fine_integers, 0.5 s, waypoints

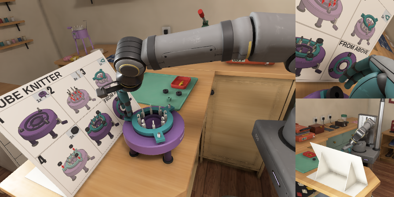R 600 49 135, -1 0 -100, 57 -82 -1, 36, tips 13 15 105, 18 64 106, 3 63 105. Base. Camera 419 448 425, 23 -82 -52, -97 -20 -11
60039,4904,13456,-29957,-9285,62,3594,1295,1518,10460,1819,6419,10569,327,6327,10548,0,0,0

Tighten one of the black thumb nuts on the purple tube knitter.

59689,5086,13311,-19014,-25056,104,3580,1280,1526,10460,1739,6486,10569,328,6333,10545,-4,-9,1
